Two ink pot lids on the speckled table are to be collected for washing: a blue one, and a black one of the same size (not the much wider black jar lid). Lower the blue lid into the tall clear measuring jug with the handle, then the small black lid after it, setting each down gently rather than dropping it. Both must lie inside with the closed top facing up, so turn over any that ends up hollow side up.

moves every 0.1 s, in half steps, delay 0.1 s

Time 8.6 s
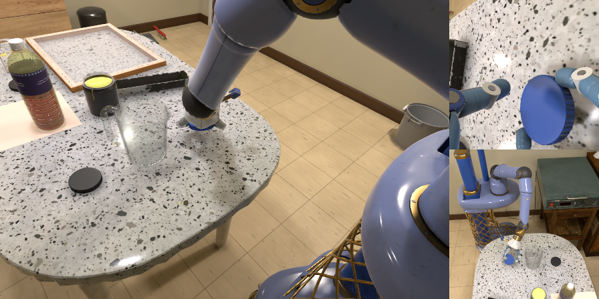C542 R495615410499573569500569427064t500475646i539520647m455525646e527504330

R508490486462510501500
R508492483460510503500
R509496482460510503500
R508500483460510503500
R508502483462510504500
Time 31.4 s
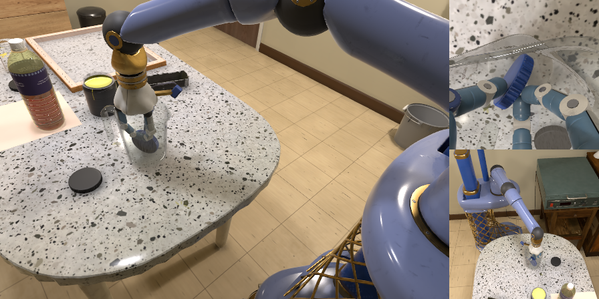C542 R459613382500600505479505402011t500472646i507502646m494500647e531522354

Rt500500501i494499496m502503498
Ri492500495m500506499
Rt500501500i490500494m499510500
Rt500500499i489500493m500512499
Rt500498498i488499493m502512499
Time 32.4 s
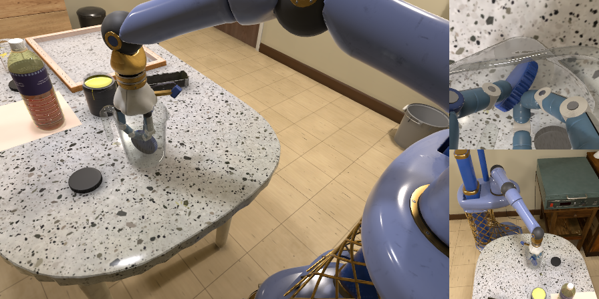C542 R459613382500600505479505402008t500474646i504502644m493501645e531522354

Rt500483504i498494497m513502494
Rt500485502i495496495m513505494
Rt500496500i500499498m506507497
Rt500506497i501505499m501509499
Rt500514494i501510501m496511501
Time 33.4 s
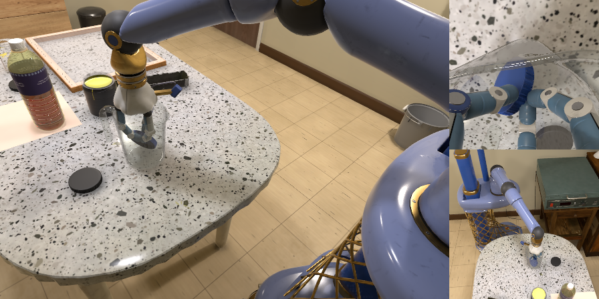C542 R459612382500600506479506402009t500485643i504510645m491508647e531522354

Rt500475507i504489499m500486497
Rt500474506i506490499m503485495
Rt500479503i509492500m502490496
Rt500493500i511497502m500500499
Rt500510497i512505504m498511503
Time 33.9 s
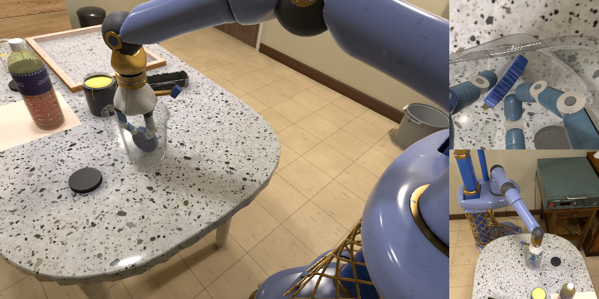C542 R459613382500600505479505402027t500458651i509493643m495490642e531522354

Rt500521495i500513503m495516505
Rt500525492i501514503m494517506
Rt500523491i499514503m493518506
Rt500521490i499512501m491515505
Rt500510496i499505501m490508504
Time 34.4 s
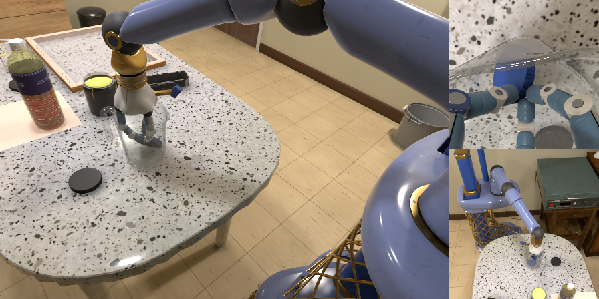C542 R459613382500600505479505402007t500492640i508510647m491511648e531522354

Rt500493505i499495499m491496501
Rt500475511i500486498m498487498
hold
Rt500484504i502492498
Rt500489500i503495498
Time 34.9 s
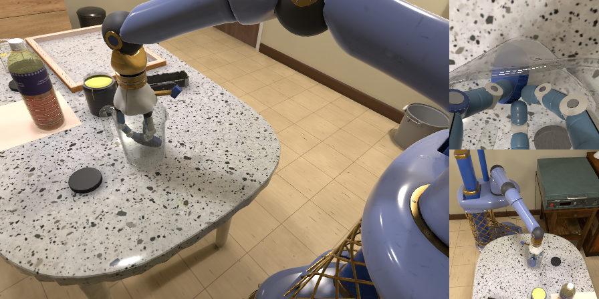C542 R459613382500600505479505402015t500475648i508499645m487499647e531522355

Rt500494499i504499499
Rt500497498i505503500
Rt500502498i505508501
Rt500502500i500502501
Rt500500501i501502501m499501500
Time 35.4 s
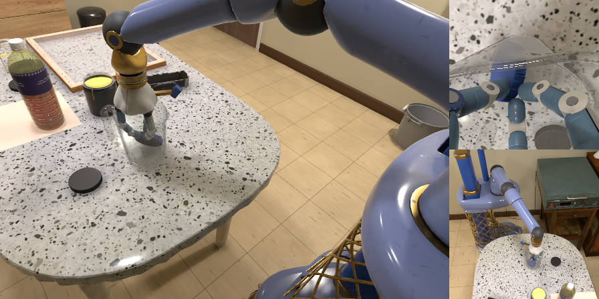C542 R459613382500600505479505402014t500476647i509498645m488499647e531522355

R501502498i501502501
Rt500499500i500502500
hold
hold
hold
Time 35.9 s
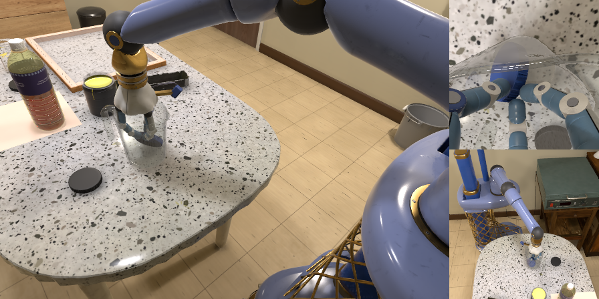C542 R459613382500600505479505402014t500475647i508500645m488498647e531522355

hold
hold
hold
Rt500501500i500502500
hold
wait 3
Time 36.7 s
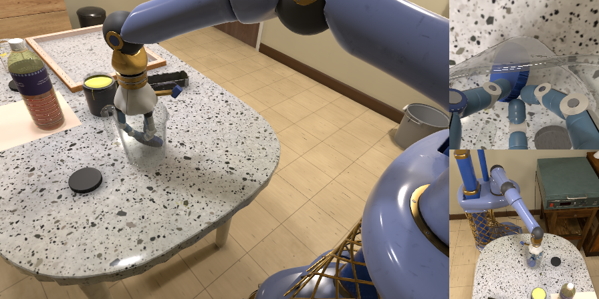C542 R459613382500600505479505402013t500476647i507501645m488498647e531522355

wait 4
Rt500502500i502501501m499501501
Rt500517500i500502502m498503504
Rt500537495i507508508m499504505
Rt500550485i507508509m492508508
Rt500543482i503505506m499504504
Ri498501502m504502501
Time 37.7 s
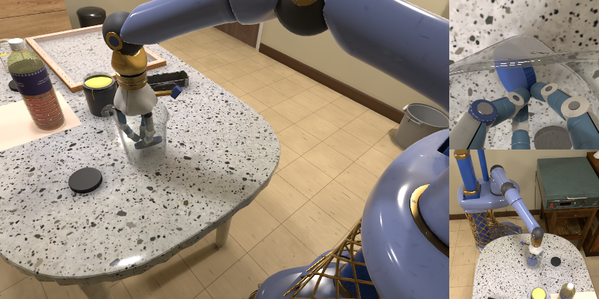C542 R459613382500600505479505402020t500517641i515511654m482505655e531522355

Ri496500500m504502500
Rt500504497i499500500
Rm499501501
hold
R500492500
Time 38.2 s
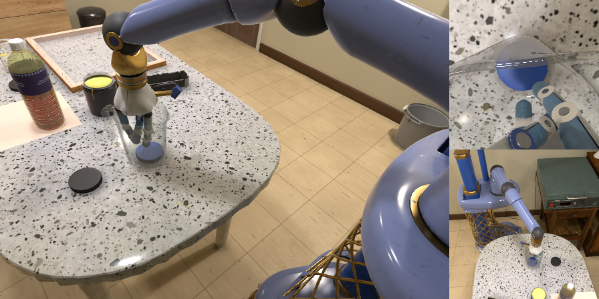C542 R459613382500600505479505402030t500533630i513512655m484508656e531522354

R500482500
R500466500
R497450500
R499432502
R500418500
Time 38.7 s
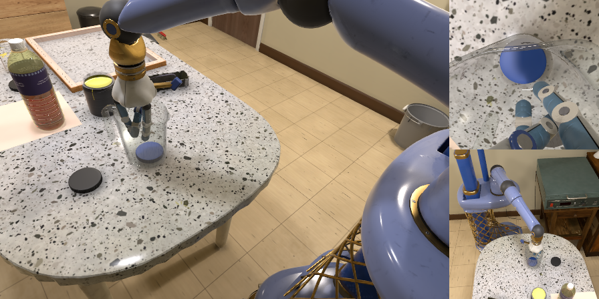C542 R459604382500600505479505402030t500534630i513512655m485508656e532516354

R500410503
R499410504
R499418504
R500434500
R500458500
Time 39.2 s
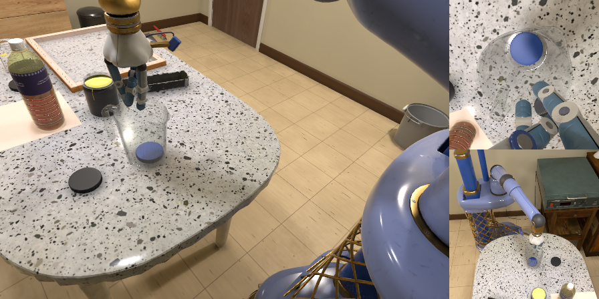C542 R459582383500600505479505402030t500534630i513512655m485508656e534509352

R500484500
hold
hold
Rt500499501m499500500
Rt500482513i510505502m490506501
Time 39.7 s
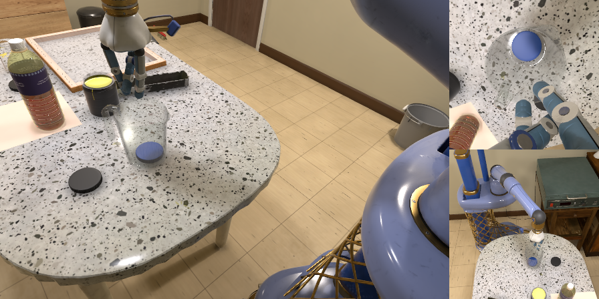C542 R459578383500600505479505402029t500533630i513512655m485508656e534509351

Rt500451525i530515501m471517501
Rt500422523i542521497m458525496
Rt500404504i547523490m454527490
Rt500433495i535517489
Rt500459490i520510492m482511492
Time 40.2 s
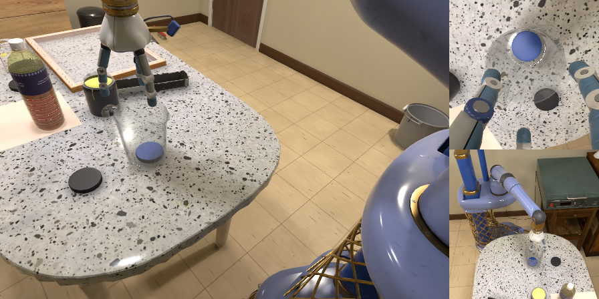C542 R459578383500600505479505402124t500435654i562537650m436536650e534509351

Rt500485493
Rt500491496
R498500499t500500498i498499500m502499500
R492500491508496499500t500508499i493496500m507496500
R484500485517490498500t500512499i490494500m510494500
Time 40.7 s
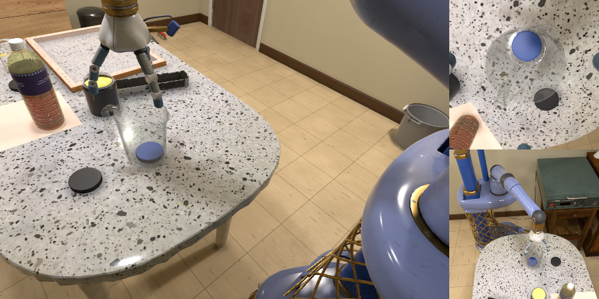C542 R457578382501600509481509402134t500426647i565538647m435537647e533508350

R475498476524486495500t500511499i491495499m510495499
R469498471528484496500t500508500i491495500m509495500
R466502469532482497500t500505500i490494500m510494500
R467504470534482498500t500504500i490494500m510494500
R466502469533482500500t500505500i496498500m504498500
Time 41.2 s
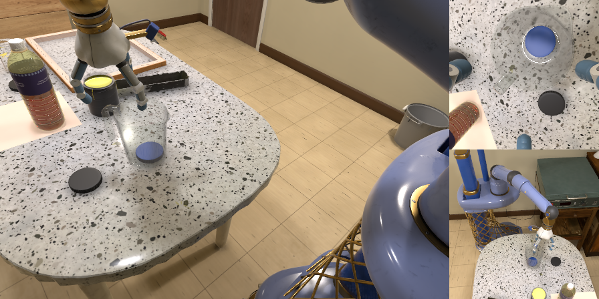C542 R450579376501595533495533406105t500436647i552530647m449530647e528508338

R466502469530482500500t500507500i496498500m504498500
R466504469532482501500i499500500m501500500
R467504470533482503500i489494500m511494500
R467504470532482504500t500499500i498499500m502499500
R467506470532482504500t500501500i499499500m501499500
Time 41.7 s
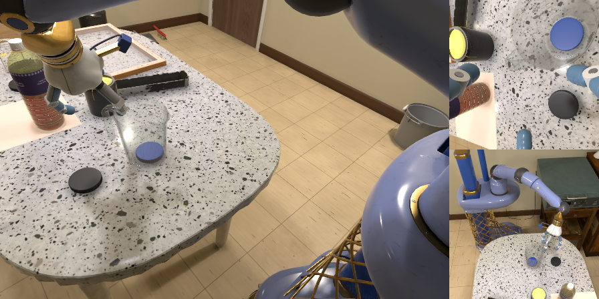C542 R441579369492581558510558419090t500443647i544526647m456526647e524508326

R469510471531482506500t500503500i503501500m496502500
R471516473530482507500m498501500
R472524474531482509500e490514460
R474538475531482509500
R477560477528482509500
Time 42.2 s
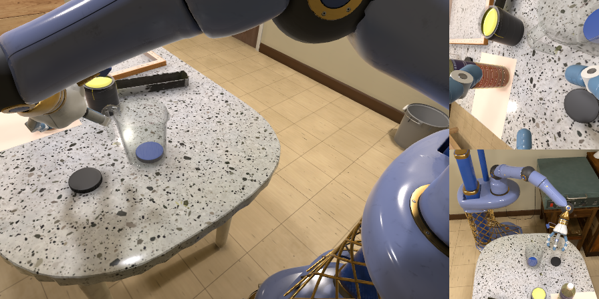C542 R432584363477562575517579441092t500446647i547527647m453527647e521512314

R482578481526482509500
R490592487521486509500
R496594492515490506500
R498586496511494506500
R498568496509496504500
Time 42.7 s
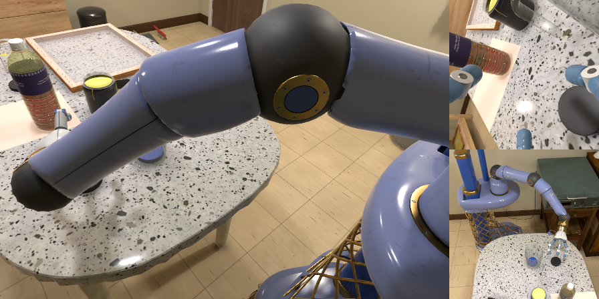C542 R429608360465546582517589458092t500446647i547527647m453527647e516528305

R500550497506496502500
R501534498503496502500
R500518500
hold
hold
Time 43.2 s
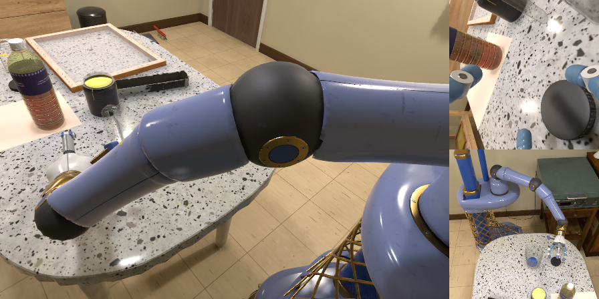C542 R428614359462543582517590460092t500446647i547527647m453527647e515536304

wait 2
R502520501
R500538503
R499540502
R497528500
R498518499
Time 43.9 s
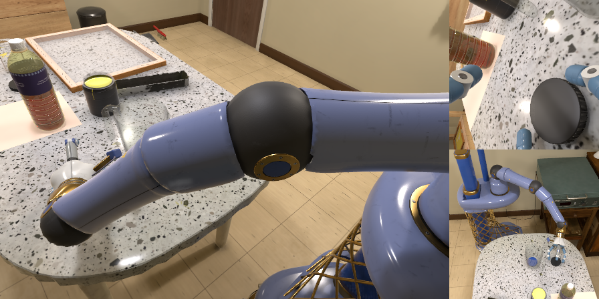C542 R428621360463543582517590460092t500446647i547527647m453527647e515543304

R500510500
hold
hold
Rt500511500i494497500m506497500
Rt500518501i489494499
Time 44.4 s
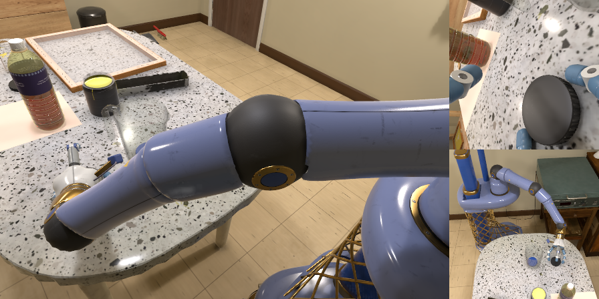C542 R428622360462543582517590460091t500446647i547526647m453527647e515544304

R500500500t500517501i491495500m506497500
Rt500516500i496498500
Rt500514499i498500500m506497499
Ri498502500m509497499
Ri497503499m511496498
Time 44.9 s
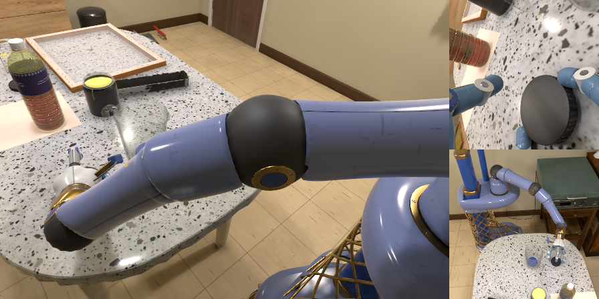C542 R428623360462543582517590460066t500472647i541523647m457524647e515544304

Rm511497499
Ri494501499m510498499
Ri491499499m508500500
hold
hold
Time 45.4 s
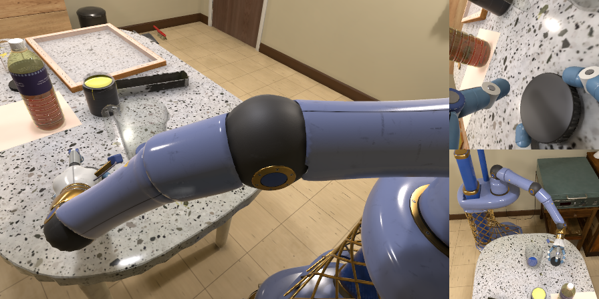C542 R428623360462543582517590460064t500475647i544525646m461522646e515544304

R506482495495504496500i499499500m499502500
R514464491489508494500
R523460490480514493500m499501500e501436521
R527468488473520489500i499500500
R530474487470522490500
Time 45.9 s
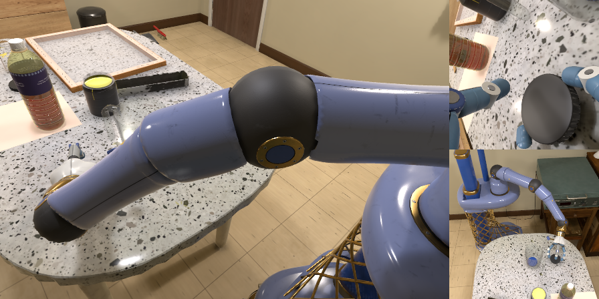C542 R432617358470553580517585450066t500475647i544525646m459524647e516533308

R532480484469520491500i500501500
R534482485469520491500
R537482488468522493500
R542484491468522493500
R548486493466520495500
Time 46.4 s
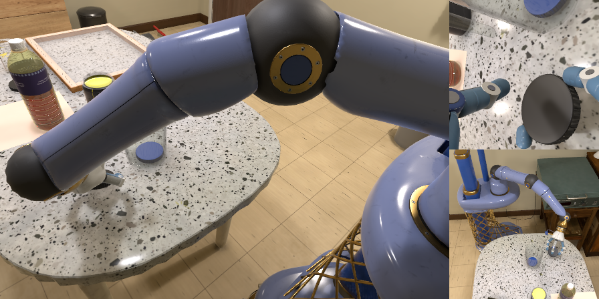C542 R442612353488575566511567426066t500475647i544526646m459524647e518520316

R556490499468522496500
R562494507468522496500
R569498512467522497500
R575500514466522499500
R579502515467520500500
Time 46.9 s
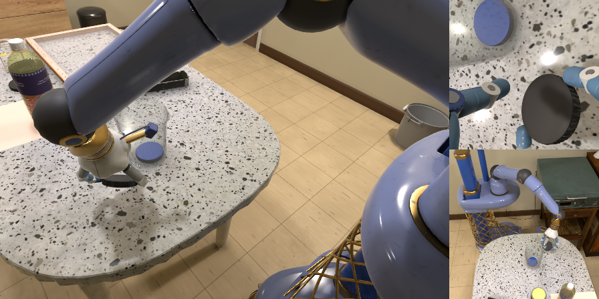C542 R458611354500590543497543410066t500475647i544526646m459524647e526506330

R578502516466520502500
R580502518466522502500e553460575
R577504521468522503500e556468578
R567508524468520506500e554480574
R553512525467520507500
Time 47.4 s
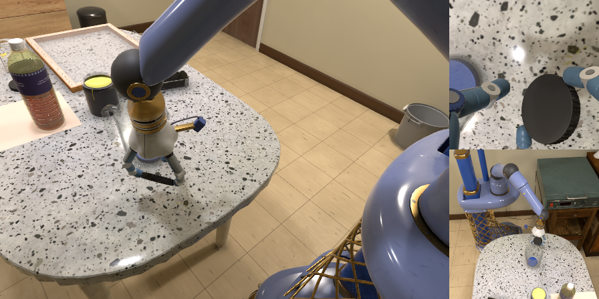C542 R480613358501599513477513404066t500475647i544526646m459524647e539496347

R545514529467522507500
R540518533468522509500
R537522533470520510500
R535522534469520511500
R535522534470520513500
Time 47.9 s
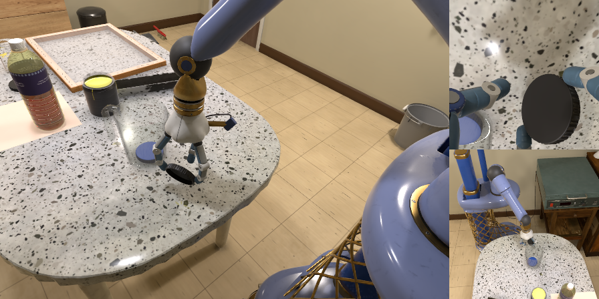C542 R490618364494599488461487409066t500475647i544526646m459524647e553500366

R535522534472520514500
R530518530475518513500
R523514525482514511500
R517510518486510509500
R512508511491506506500m500501500
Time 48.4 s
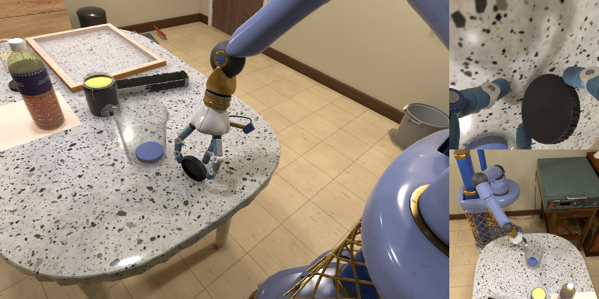C542 R497622371480593470450464421066t500475647i544526646m459524647e568508380

R506502505495504504500
R498498499501500498500
hold
hold
hold
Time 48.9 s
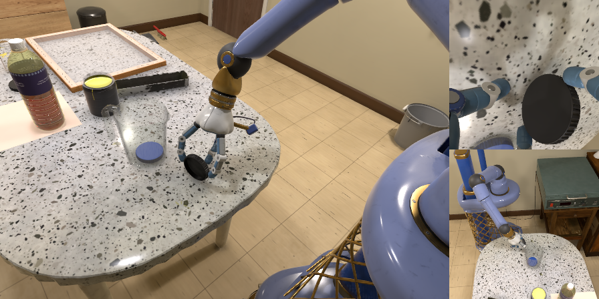C542 R497622371478592468449461423067t500475647i544526646m458524647e569508380

hold
hold
R502498501499500502500
R502498504498500503500
hold
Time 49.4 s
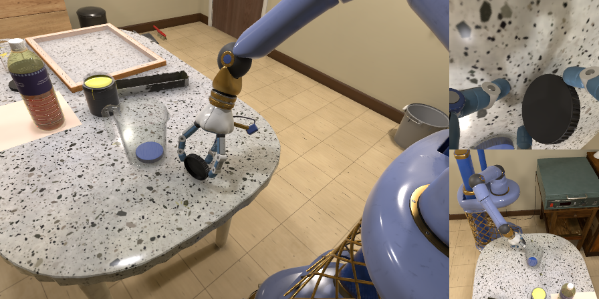C542 R498622372477592467450460423067t500475647i544526646m458524647e570509381

hold
hold
R500502500
R500506500
R500508500
R500508500
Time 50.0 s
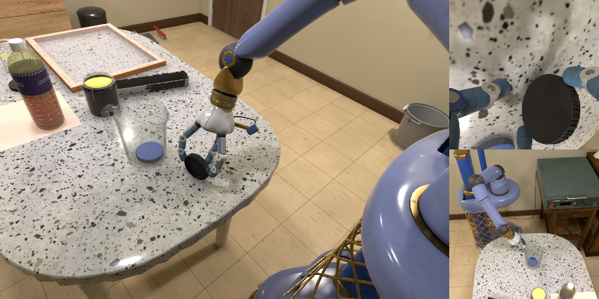C542 R497623372477592467450460423067t500475647i544526646m458524647e570510382

R500508500
R500506500
hold
hold
hold
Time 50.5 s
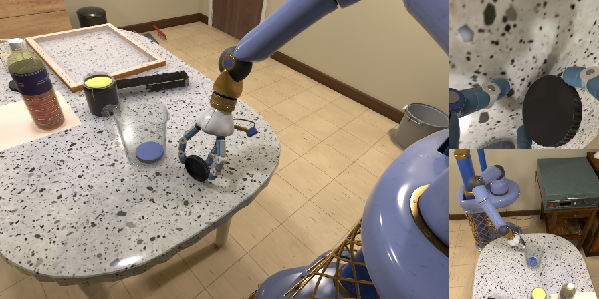C542 R498625372477592467450460423067t500475647i544526646m458525647e570511382

Rt500499500i502501500m498501500
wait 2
Rt500499500i502501500m498501500
hold
Rm498501500
Rm498501500
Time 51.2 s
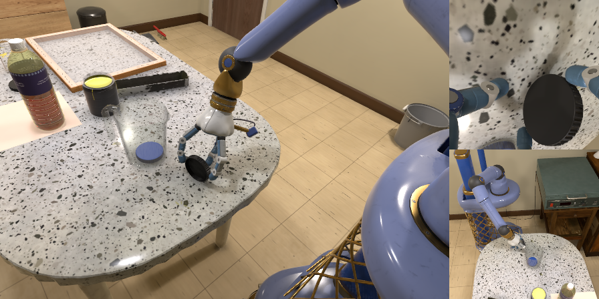C542 R498625372477592467450460423072t500474647i547527646m456526647e570511382

Ri501500500
Rm498501500
Rm498501500
hold
Rm498501500
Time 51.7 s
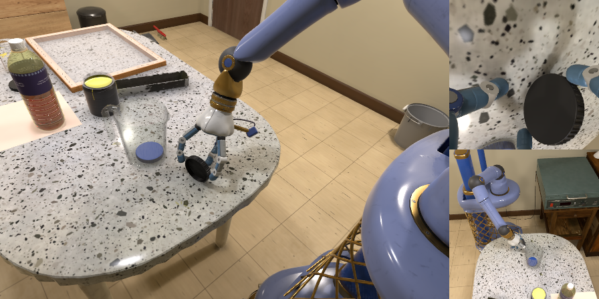C542 R498625372477592467450460423074t500474647i547527646m453527647e570511382

R500498497501500498500i501501500
R496486489510500493500
R492472481520500487500m499500500
R488464476524502485500
R485466476525502484500
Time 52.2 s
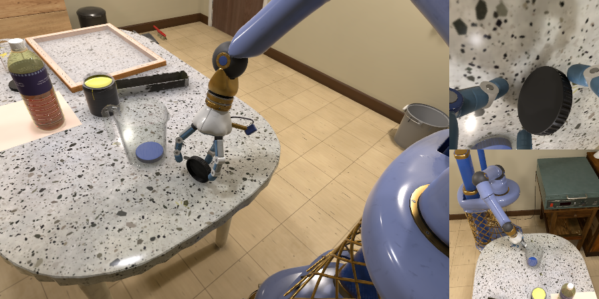C542 R496619369485597480446475419075t500473647i548528646m452528647e562501373

R485470476523500483500
R485474474523500483500
R489480479520502487500
R490486483514502491500
R493490490510500493500
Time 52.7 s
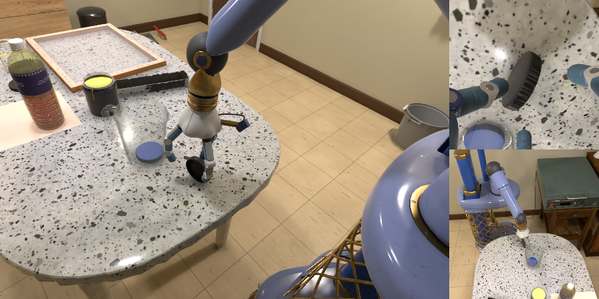C542 R493614364496600496444494418076t500473647i548528646m452528647e551492357

R493494492506500495500
hold
hold
hold
hold
